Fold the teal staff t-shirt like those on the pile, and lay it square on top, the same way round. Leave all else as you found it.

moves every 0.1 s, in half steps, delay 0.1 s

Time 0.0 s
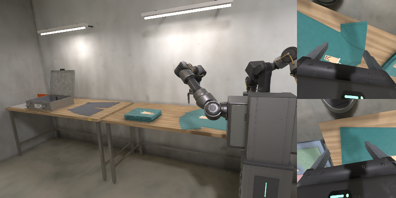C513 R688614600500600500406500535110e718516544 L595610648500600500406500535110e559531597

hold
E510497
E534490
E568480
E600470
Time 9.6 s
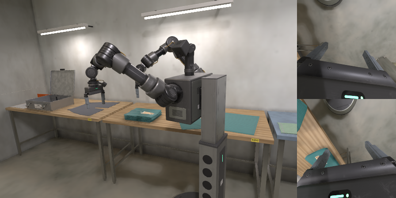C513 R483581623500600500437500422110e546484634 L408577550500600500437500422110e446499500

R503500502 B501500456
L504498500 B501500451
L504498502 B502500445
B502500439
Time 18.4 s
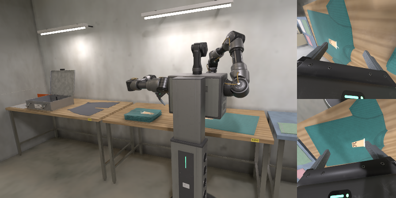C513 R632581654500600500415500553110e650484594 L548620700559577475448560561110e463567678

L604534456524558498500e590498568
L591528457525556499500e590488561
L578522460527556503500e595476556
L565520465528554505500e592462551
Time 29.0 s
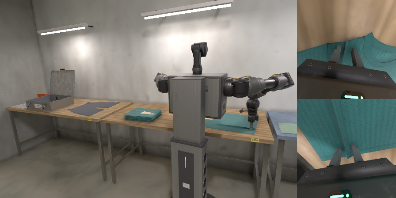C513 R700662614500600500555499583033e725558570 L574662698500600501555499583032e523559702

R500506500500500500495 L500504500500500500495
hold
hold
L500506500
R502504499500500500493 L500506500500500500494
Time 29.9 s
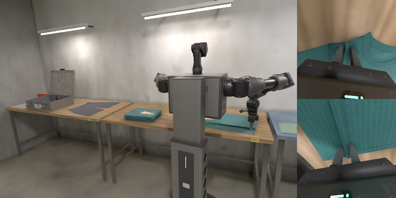C513 R700662614500600500555499583022e725558570 L574662698500600501555499583022e523559702

hold
L499506503
hold
R502506499500500500493 L500506500500500500495
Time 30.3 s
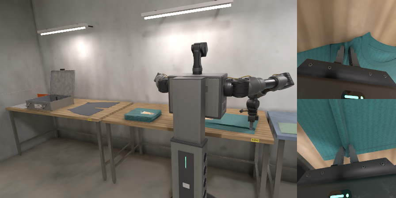C513 R700662614500600500555500583017e725558570 L574662698500600500555500583016e523559702

hold
hold
hold
R500506500500500500497 L500506500501500502496
R500506500500500500504
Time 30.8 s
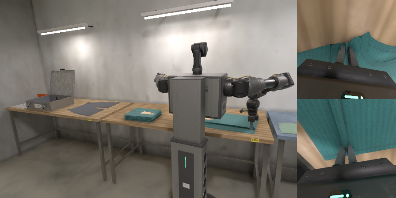C513 R700662614500600500555500583007e725558570 L574662698501600500555500583008e523559702

hold
hold
R502506499500500500490
hold
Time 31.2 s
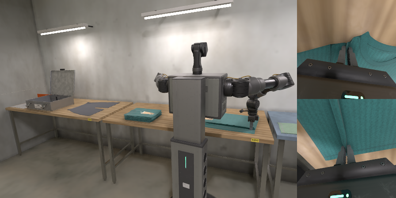C513 R700662614500600500555500583004e725558570 L574662698500600501555499583008e524559702

L498504501
hold
L500506500
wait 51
R503498501497502499500 L499498503
R504492502 L501490506497500499500
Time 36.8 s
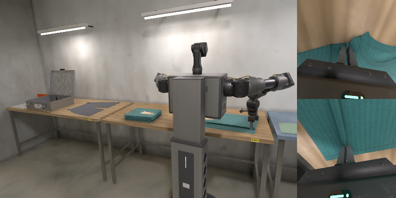C513 R700662614500600500555500583004e725558570 L574662698500600501555500583007e523558702

R506484506 L505482509
R506478506498500501500 L505478509500500500495
R507474508 L505474509
R508472509 L508472509500500500500
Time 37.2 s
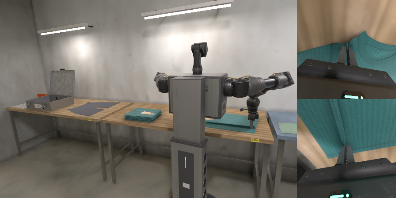C513 R701658615500600499556501583004e725555570 L574658699500600500555500583004e523556702

R509470511 L510470513
R510470513 L508472514
R506480510 L505480509
R502492503 L502490503
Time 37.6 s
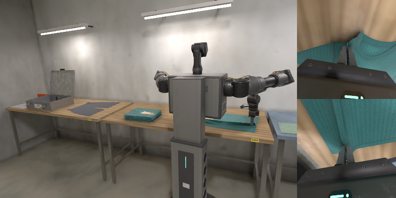C513 R703653617500600499556501583004e725552570 L576653702500600500555500583004e523553702

R500498500
hold
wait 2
R504482507502500499500 L504484507
R511464515 L508466514501500502500
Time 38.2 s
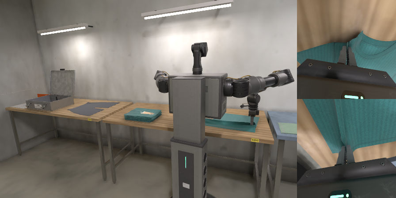C513 R703652618500600499556501583004e725551570 L576652702500600500555500583004e523552702

R515454522502500499500 L514454520
R515456522 L516456523
R517454525 L517456525
R519452526 L519454528e511466496
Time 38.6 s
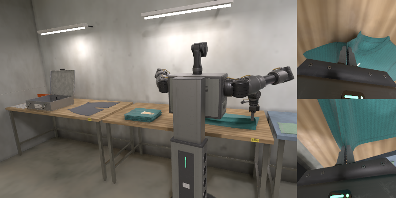C513 R706643622500600500556500583004e724546571 L579643706500600500555500583004e525547701

R521450529 L520450530e518464495
R522450531 L521448532e519466494
R523448533 L523448535e519468494
R524448534 L524450537
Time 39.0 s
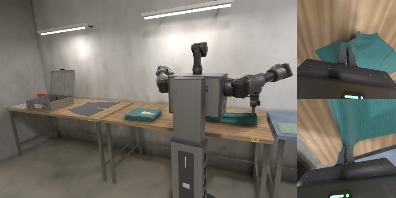C513 R710633628500600500556500583004e722540573 L583633713500600500555500583004e528540700

R526446538 L525448539
R527448540 L526448538
R527448540 L527446540
R527448540 L527446540
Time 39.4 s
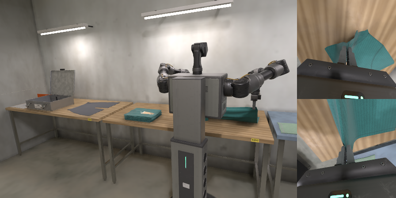C513 R715623636500600500556500583004e719535578 L588623721500600500555500583004e535535699

R529448539 L526448541
R527448540 L527448542
R527450540e466464538 L526452541e552464477
R526452538e460460539 L527452540e555464475
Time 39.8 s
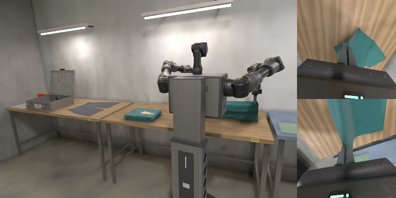C513 R721613644500600500556500583004e713529584 L594613729500600499555501583004e543529696

R526452538501500497500e458464540 L525454539e558474476
R525456536 L524456537
R523462533 L522462534
R521466529 L521466532
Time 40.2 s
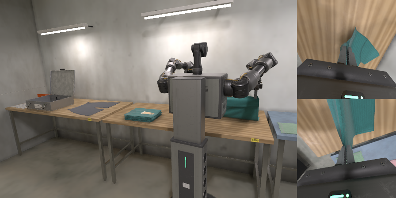C513 R725604651500600500556499583004e705524592 L598604736500600500555500583004e555526691

R519468526 L518470527
R516474521 L515474522
R510484513 L510484513
hold
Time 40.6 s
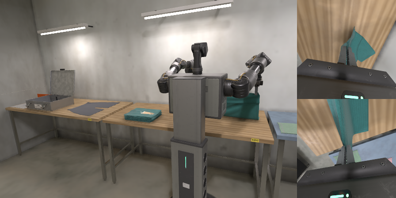C513 R729599655501600500556499583004e699524599 L601599740500600500555500583004e565527688

hold
L500498500
hold
hold
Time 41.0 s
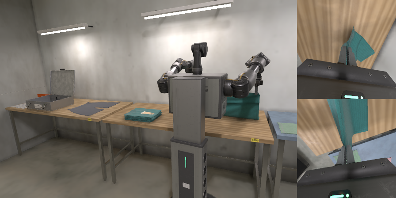C513 R729599656501600500556499583004e699524599 L602599741500600500555500583004e566527687

hold
hold
hold
R499498498
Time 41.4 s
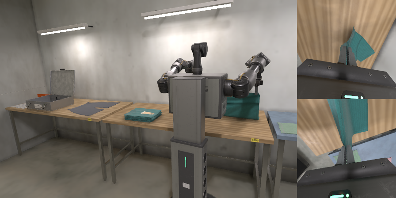C513 R729599656501600500556499583004e699524599 L602599741500600500555500583004e566527687

hold
hold
hold
hold
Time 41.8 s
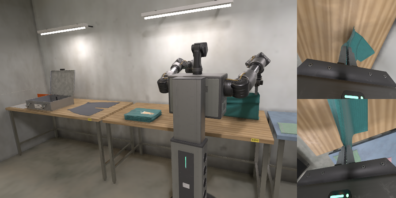C513 R729599655501600500556499583004e699524599 L602599741500600500555500583004e566527687

hold
hold
hold
hold
hold
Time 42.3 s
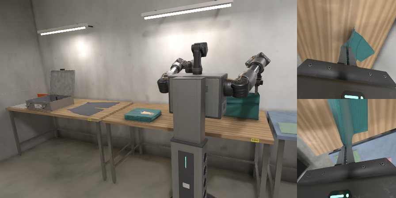C513 R729599655501600500556499583004e699524599 L602599741500600500555500583004e566527687

hold
R501500497 L497502499
R498508492 L492508493502500499500
R494518485 L487516485503500498500
R488526479502498499500 L484522479505502497500
R484528477505500497500 L482528476505502497500
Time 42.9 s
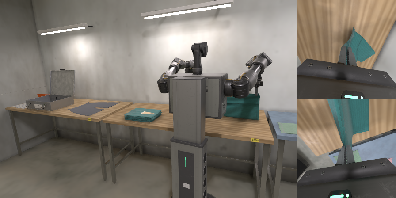C513 R727602653501600501555499583004e703524595 L600602738501600502556498583004e557526691

R482530473507500496500 L482532473505500497500
R481534472507500496500 L480534470505500497500
R479538468505500497500 L479538468506500494500
R478540466507500496500 L477540467506500494500
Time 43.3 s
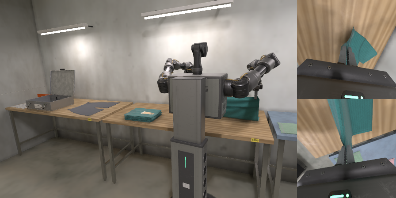C513 R724609648504600505555494583004e711526585 L596609733503600506556493583004e543527695

R475542464507500496500 L473542465506500494500
R474544462509500495500 L474544462506500494500
R474546459509500495500 L473546460509500495500
R474546459509500495500 L474546459509500495500e449518508
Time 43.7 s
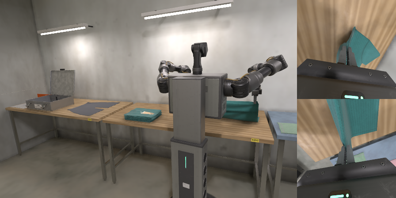C513 R719617641507599510555488583004e718530575 L591618726507599511555487582004e531531698

R473546458509500495500 L472548459509500495500e453516506
R472546459509500495500 L472546459508500493500e456522507
R472546459508500493500 L472546459508500493500e456528507
R472546459508500493500 L470546460508500493500e462530506
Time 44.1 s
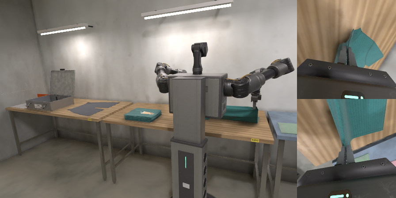C513 R714627633511598516554481582004e723534568 L586627718511598517554480581004e523536699

R471546457509500495500 L470548460509500495500e464528505
R471544457509500495500 L471546457509500495500e468528505
R472544456509500495500 L471544457509500495500e470526504
R473542458509500492500 L472540459509500495500
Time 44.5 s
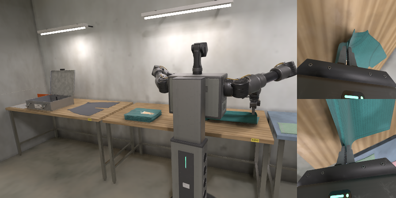C513 R708636624514597522553474580004e726540563 L580636709515596522553473580004e516541700

R472540459509500492500 L471540461509500495500
R473538460509500495500 L473538460509500492500
R474536459509500495500e512544477 L473538460509500492500
R475534461509500495500e511550475 L474536462509500495500
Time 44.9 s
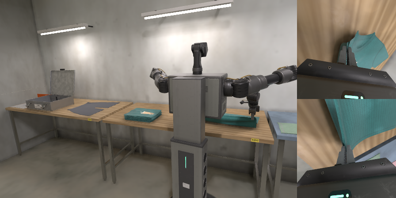C513 R703643617518594528552467579004e728547559 L575644702519594528552466578004e512548701

R475534461508500493500 L475534464509500495500
R477532465508500493500 L476532466509500495500
R477528467508500493500 L477528467509500495500
R477526467509500495500 L477528467509500495500
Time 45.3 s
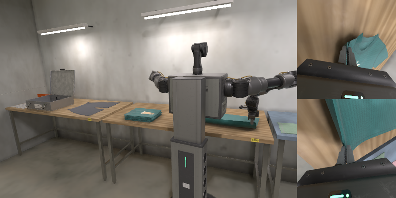C513 R698650609522592533551460577004e729555557 L570650695522592534551460576004e510554701

R479526468509500495500 L478524469507500496500e481550499
R482524469507500496500 L480522472507500496500e480550498
R482520473506500494500 L481520474507500496500e485540497
R482518476506500494500 L482520476507500496500e493532500
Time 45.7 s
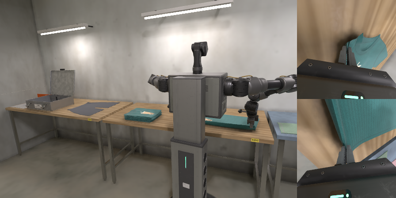C513 R694654603525589537549455574004e729561556 L566655689525589538550455574004e508563700

R485516478505500497500 L485516478506500494500e494524497
R488516479505500497500 L486516480504500495500
R489512481505500497500 L488512484505500497500
R489508485 L489508485
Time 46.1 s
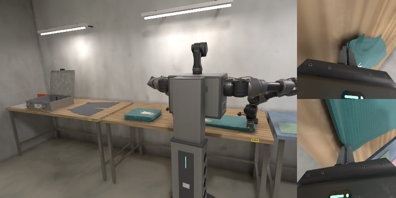C513 R692657599527587541548451573004e729566555 L564658685527587541548451572004e506567700

R495506491 L494506490502500499500
hold
hold
hold
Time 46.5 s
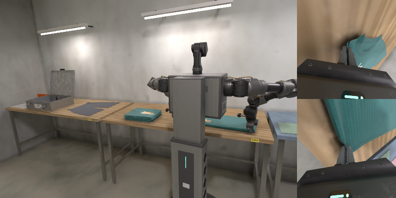C513 R691658598527587541548451573004e729568555 L563658684528587542548450572004e507569700

L498500501
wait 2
L500500500
R500500500502500499523 L500500500500500500522
hold
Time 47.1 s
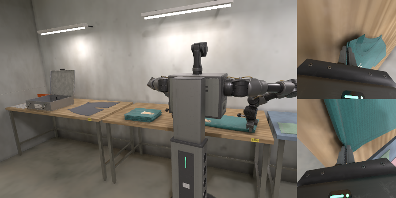C513 R691658598527587541548451573004e729568555 L563658684528587542548450572004e506569700

R499500498500500500500
hold
hold
R495492496 L497492495
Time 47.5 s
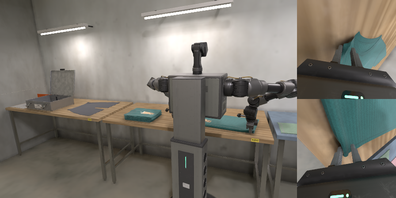C513 R691658598527587541548450572027e729568555 L563659684528587542548450572026e506569700

R488484491e495456551 L493482488
R489478488500500500503e485420575 L494476481500502500503e549462513
R497484490e485426559 L493476479e586418513
R503492494e493456527 L490480490500500500500e580402512
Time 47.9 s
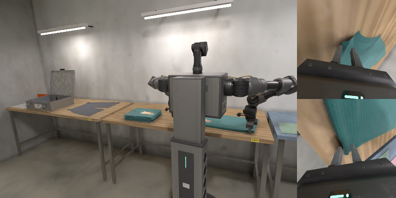C513 R689655597527587542548450572027e727557565 L562655681528587541549450572026e515561702

Re499484505 L491484501
hold
hold
hold
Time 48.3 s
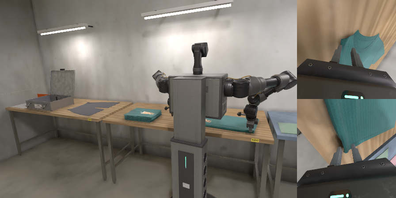C513 R690655596527587541548450572030e727555566 L561653680528586542548450572029e519553702

hold
hold
hold
hold
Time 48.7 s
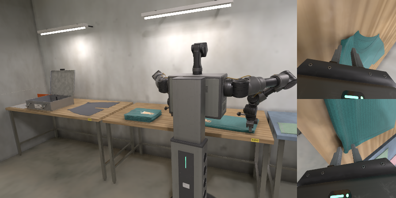C513 R690655596527587541548451572030e727555566 L561653680528587542548450572029e519553702

hold
hold
hold
R509488511498500501507 L511486512497500502507e502478499
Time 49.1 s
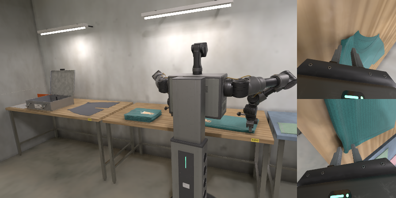C513 R690655596527587541548451572030e727555566 L561653681528587541548450572029e519553702

R518472527495500503509e498458497 L522474527495500503509e492466498
R527460542493500504500e501452478 L532462544494500506500e478462494
R532458548491500505508e507462464 L536460551492500507507e464472493
R539458556490500506500e506474462 L542460557491500508500e458488494
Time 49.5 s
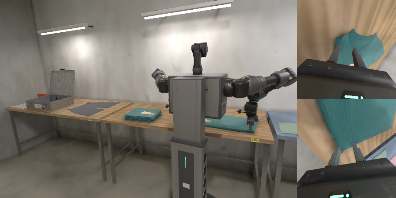C513 R693649602525589539549454574041e727548563 L565648686526589538550454573041e515547701

R544456565488500507500e506484467 L548460564488500507500e469494495
R547460570487502510500e505496476 L552464571486498508500e489490497
R550464575487500510505e499492498 L555466577487498510505
R553472576487500510500 L559474579487500510500
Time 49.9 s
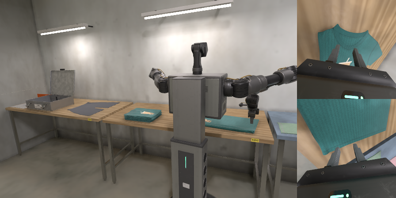C513 R702641615520593531552463577046e728545558 L574641699521593531551463577046e513544700

R553480576486500508503 L559480579487500510503
R551488577485500511500 L556490578484500509500
R548494576485500511503 L555496577484500509503
R545502571487500510500 L550506571487500510500
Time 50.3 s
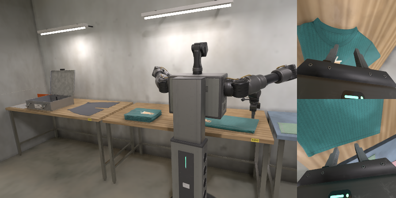C513 R712638630514597521554475581052e725543567 L586637715514597521554474580052e523543701

R544510565486500508503 L549510566487500510503
R539516556486500508500 L543516558487500510500
R533520550486500508500 L537520553487500510500e586516492
R527522540488500507500 L529524543489498509500
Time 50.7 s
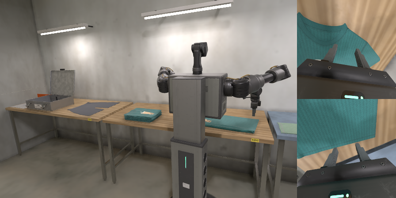C513 R720640642507599512555486583055e720545580 L595640727508599511555486582055e539546701

R521524532490500506500 L524526534491498508500
R517524525490500506500 L518526527490500506500
R513526518490500506500 L514524520490500506500
R509522511491502505500 L508522514492500507500
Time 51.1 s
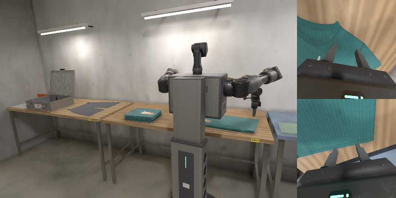C513 R724644648502600504555496583055e714550591 L599645734503600503555496583055e552551698

R504520507495502503500 L505520509496500505500
R502510503
hold
R500498500500500500500 L500498500500500500500
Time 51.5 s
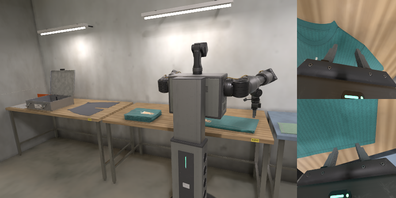C513 R725648650500600500556500583055e712552594 L600648735500600500555500583055e557554697

hold
hold
L500502500
hold
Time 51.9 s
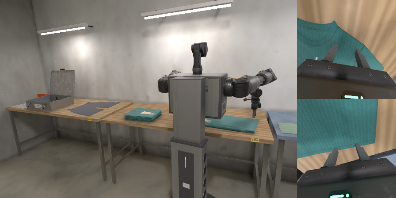C513 R725648650500600500556500583055e712552595 L600648735500600500555500583055e557554697

R499500498
R502508499 L500506500
R502516499 L500514500
R503524501 L500524500
